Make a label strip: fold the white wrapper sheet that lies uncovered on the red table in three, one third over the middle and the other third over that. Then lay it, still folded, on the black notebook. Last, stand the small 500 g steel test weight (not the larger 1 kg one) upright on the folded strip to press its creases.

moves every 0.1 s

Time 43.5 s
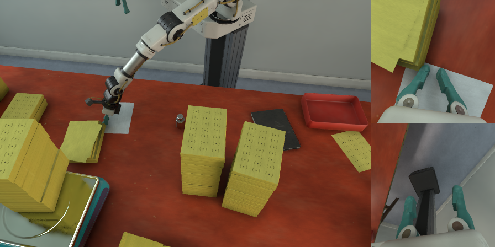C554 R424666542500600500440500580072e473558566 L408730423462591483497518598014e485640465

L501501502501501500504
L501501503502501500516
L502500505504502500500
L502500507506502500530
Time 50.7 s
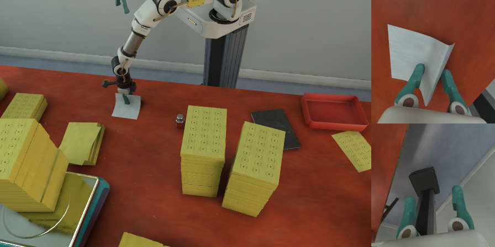C554 R423666542500600500440500580072e473558566 L431726453500600500519500598043e481615470

L498485493500500500515
L496483481
L495483469
L495491469
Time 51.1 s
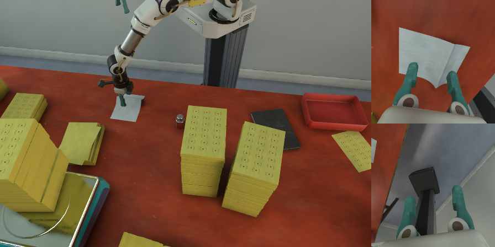C554 R423666542500600500440500580072e473558566 L429720446500600500519500598058e483614467

L497498477
L499502489
hold
L501499500
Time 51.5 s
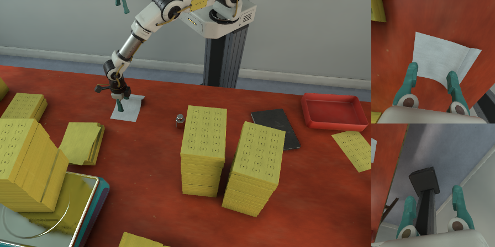C554 R423666542500600500440500580072e473558566 L428720439500600500519500598058e483617465

hold
hold
hold
hold
L501507502
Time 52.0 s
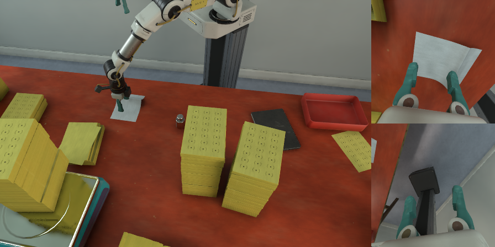C554 R423666542500600500440500580072e473558566 L428720439500600500519500598058e483617465

L502515503
L503522503
L503524502
L502520502
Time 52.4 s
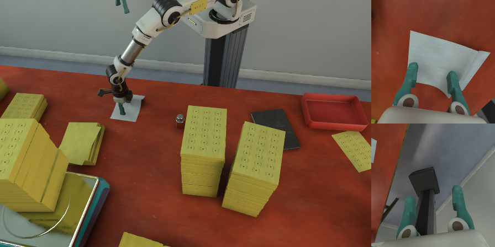C554 R423666542500600500440500580072e473558566 L429728440500600500519500598058e483624465

L501512501499499501489
L501504501
L502500501500500500480
hold
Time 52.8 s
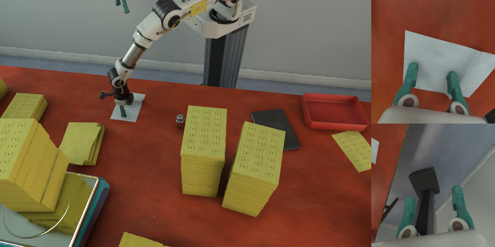C554 R424666542500600500440500580072e473558566 L429731440500600500518500598058e483627466

L502499500500500500490
L503500500500500500490
L503500500500500500490
L502498500500500500490
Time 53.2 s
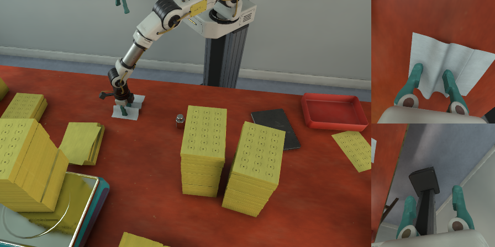C554 R423666542500600500440500580072e473558566 L430731440500600500518500598047e483626465

L501497500500500500490
L501495500500500500490
L501495501500500500490
L501494501500500500490
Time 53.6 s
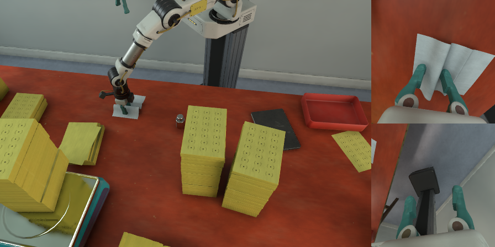C554 R423666542500600500440500580072e473558566 L430729440500600500518500598034e483625465

L501494501500500500490
L501494500500500500463
L501495500
L501496501
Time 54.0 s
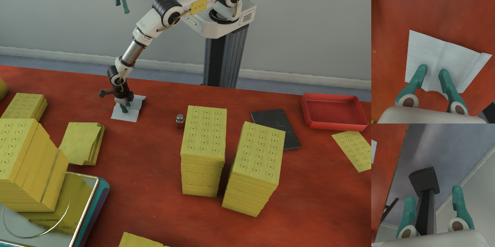C554 R423666542500600500440500580072e473558566 L430727440500600500518500598018e483623465

L501496501
L501493501499500501500
L501487502497500501500
L500478504495500501500
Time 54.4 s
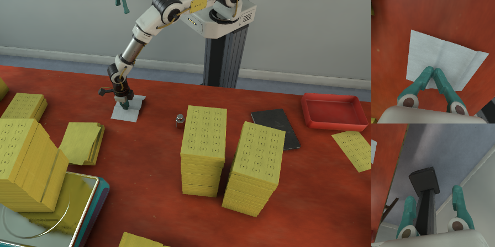C554 R423666542500600500440500580072e473558566 L430726440499600499518501598000e483619465

L499472505494500501500
L500475504495500501500
L500482504497500500500
L501491502
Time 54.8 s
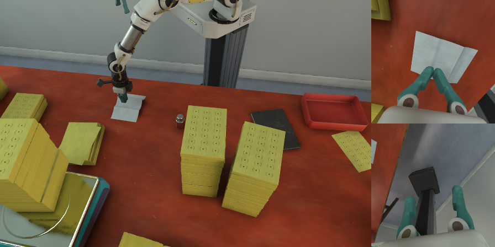C554 R424666542500600500440500580072e473558566 L429716442498600492518509598000e482609469

hold
L501499500
hold
hold
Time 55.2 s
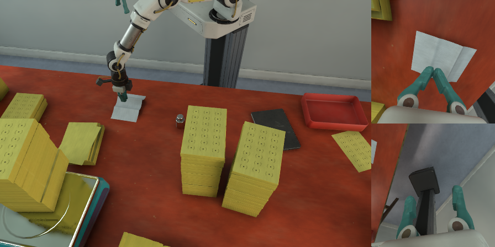C554 R423666542500600500440500580072e473558566 L429715442498600492518509598000e482608469

L501501500500500500510
L500504500501500500528
L500509499503500500500
L500512498504500500540
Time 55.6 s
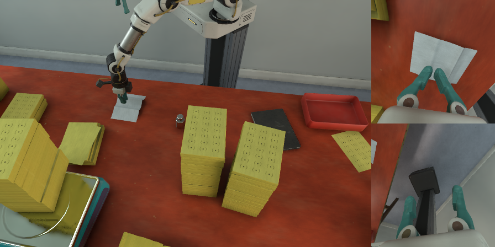C554 R423666542500600500440500580072e473558566 L429718442498600494518506598013e482611468

L501514497504500499540
L501513497504500499530
L501510498503500500500
L501506498502500500500
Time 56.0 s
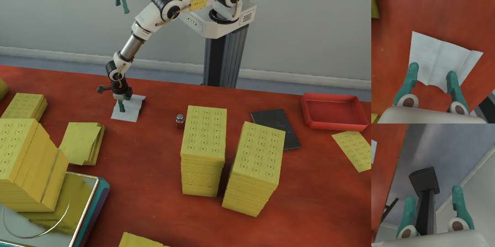C554 R423666542500600500440500580072e473558566 L429723441500600499518501598056e483618466

L501502500
hold
hold
hold
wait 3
